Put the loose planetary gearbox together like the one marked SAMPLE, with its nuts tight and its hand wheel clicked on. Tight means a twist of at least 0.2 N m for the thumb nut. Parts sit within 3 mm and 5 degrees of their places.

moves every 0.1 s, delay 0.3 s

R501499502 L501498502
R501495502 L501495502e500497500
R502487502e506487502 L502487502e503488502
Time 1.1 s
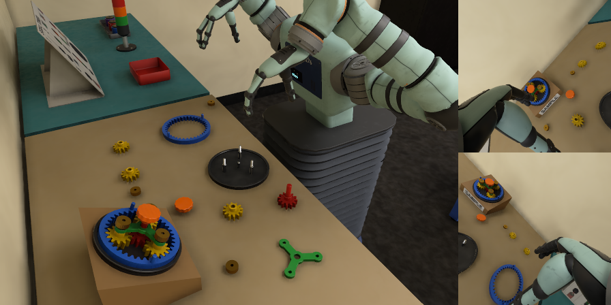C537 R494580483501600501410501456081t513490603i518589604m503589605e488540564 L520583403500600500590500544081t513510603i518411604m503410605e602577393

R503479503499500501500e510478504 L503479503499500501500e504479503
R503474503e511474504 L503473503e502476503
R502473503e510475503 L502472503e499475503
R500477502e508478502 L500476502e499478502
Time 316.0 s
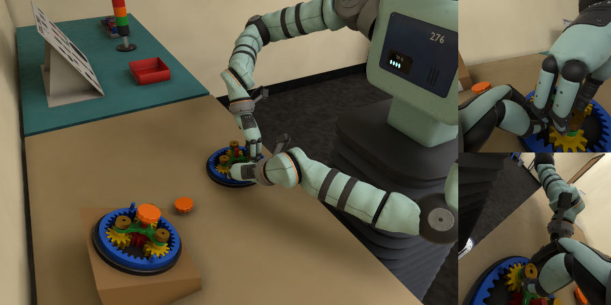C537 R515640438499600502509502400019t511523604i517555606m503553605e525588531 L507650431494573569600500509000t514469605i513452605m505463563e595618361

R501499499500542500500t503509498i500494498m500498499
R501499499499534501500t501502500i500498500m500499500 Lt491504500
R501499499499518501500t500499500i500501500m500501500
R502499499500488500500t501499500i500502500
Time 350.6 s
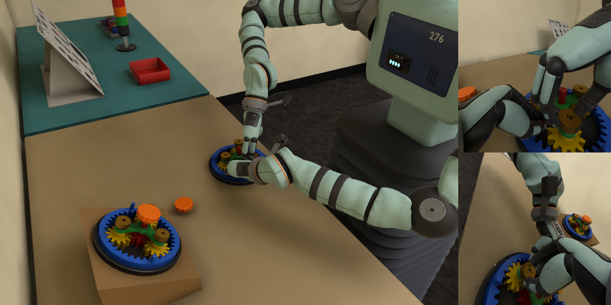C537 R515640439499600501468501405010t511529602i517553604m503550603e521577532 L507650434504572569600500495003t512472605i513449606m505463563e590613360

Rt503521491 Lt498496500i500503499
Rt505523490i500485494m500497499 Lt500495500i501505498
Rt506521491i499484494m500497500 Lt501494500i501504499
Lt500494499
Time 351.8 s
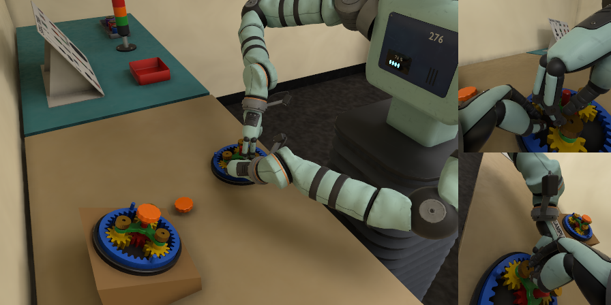C537 R515640439500600501467501405003t507537600i518549604m503556605e521577532 L507650434505573569600499495000t513469605i513452606m505463563e590613360

Rt505489501 Lt499502500
Rt500503500i499506500 Lt500503501
Rt499508500i500496500 Lt500504501
Rt499506500i501493500 Li500499500
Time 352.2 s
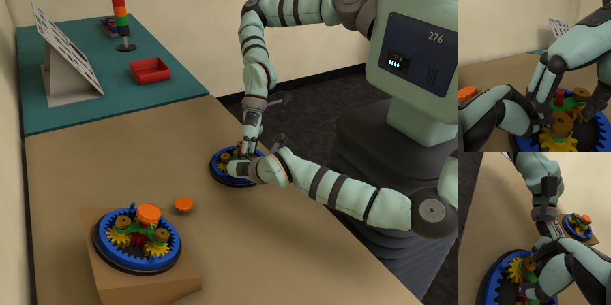C537 R515640439500600501468501405041t513510604i518565605m503563605e521576532 L507650434504573569600499495000t512466603i513452606m505463563e590613360

Ri501493500 Lt500504502
Rt500502500i500494500 Lt500505502
Ri500494500
Ri500495500 Lt499504501
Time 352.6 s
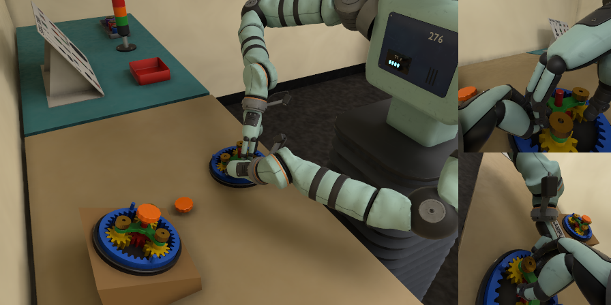C537 R515640439500600501468501405040t513513604i517568605m503563605e521577532 L507650434504573569600499495000t512467603i513453605m505463563e590613360

hold
hold
Ri500499500
Ri500501500 L501500500
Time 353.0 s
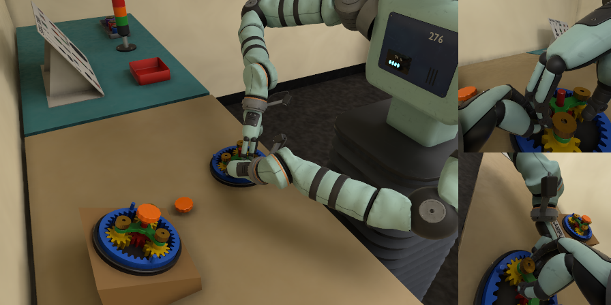C537 R515640439500600501468501405035t513515604i518563605m503563605e521577532 L507650434504573569600499495000t514470605i514452605m505463563e590613360

L501502500t498501500
L501505500
L501506500t498500499
R500499500 L501507500t497499499i499498500m501500499
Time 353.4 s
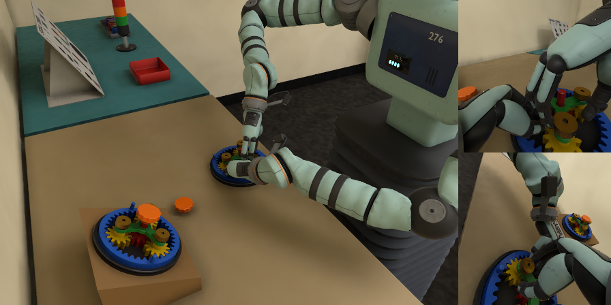C537 R515640439500600501468501405035t513515604i518563605m503563605e521577532 L507650434504573569600499495000t514471605i514453605m505463563e590613360

L501508500
hold
Lt496499500
Lt496498500
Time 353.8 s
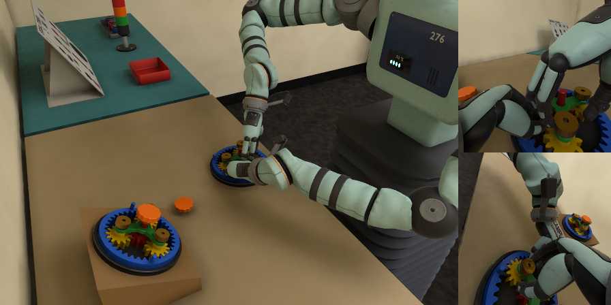C537 R515640439500600501468501405036t513515604i518564605m503563605e521577532 L507650434504572569600500494000t515471604i514453605m505463563e590613360

Lt495498500
Li499497501
R500498500 Lt494498499i498497501
R501497500 L501509500
R501494500i500498500 Lt493498499i498496501
R500491500
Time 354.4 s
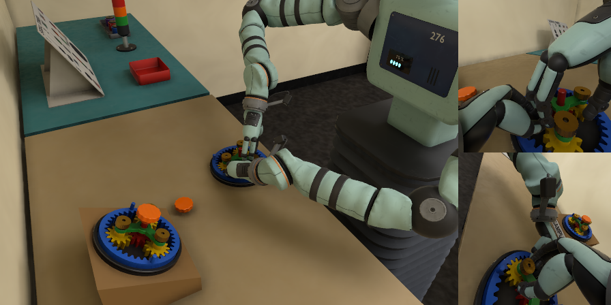C537 R515640439500600501468501405036t513515604i518564605m503563605e521577532 L507650434504572569600500494000t515470605i514453605m505463562e589613360

R499490500i500497499
R499491500500498500500 Lt492498499i498495502
R500493499500493500500i500501500 L501509500
R501496497500484500500
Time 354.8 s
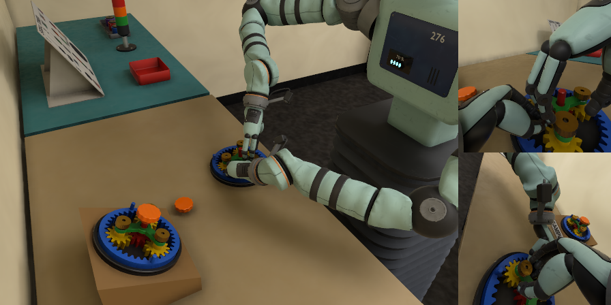C537 R516637439500600501468501405035t513515604i518563606m503563605e521575532 L507650434504572569600500494000t515470605i514453605m505463562e589613360

R500498496500475500500 Lt491497499m499500500
R500499496501470500500 Li498494501
R500500496500471499500 Li498493501
R500500496500477499500 L501509500t490498498
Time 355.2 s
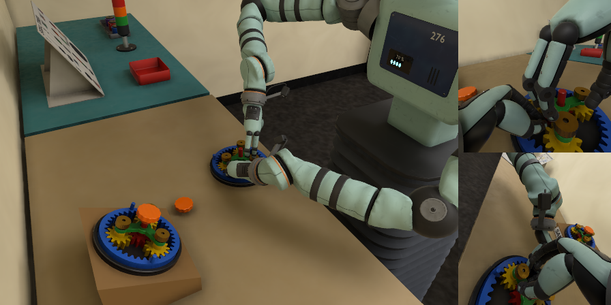C537 R516635438499600501491501400035t513515604i518563605m503563605e519570531 L507650434504572569600500495000t514470605i514454606m505463562e590613360

R501501497500484500500 Lt490498498
R501504499500492500500
R500507500 Li498493501
R500509500 Lt489498498m501500500
